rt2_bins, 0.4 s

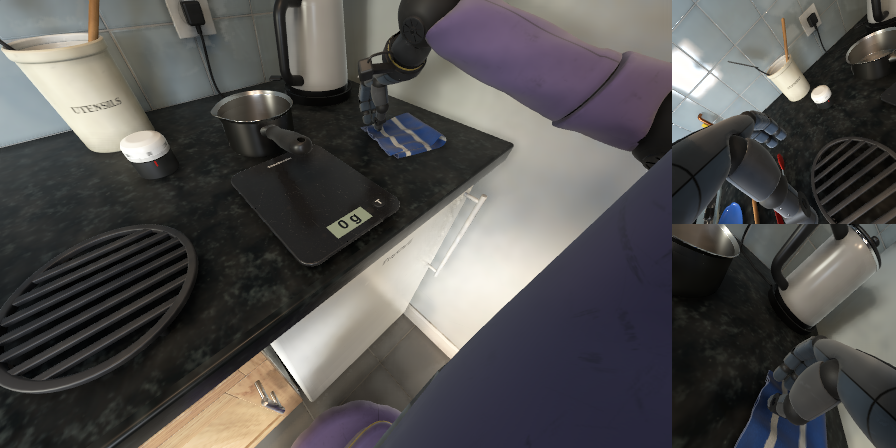R 519 -417 31, -2 -9 -100, 93 -38 2, 17, tips 17 25 106, 26 57 106, 7 57 106. L 456 104 183, 0 0 -100, -100 0 0, 83, tips 17 11 104, 26 -92 107, 7 -92 107. Head -40 48. Camera 205 -51 247, 51 -43 -74, -64 -77 0

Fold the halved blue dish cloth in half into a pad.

0 134 135 148 141 116 108 169 128 126 129 128 130 128 128 130 128 128 128 128 128 128 128 0 128 128 128 128 128 128 128 128 128 128 128
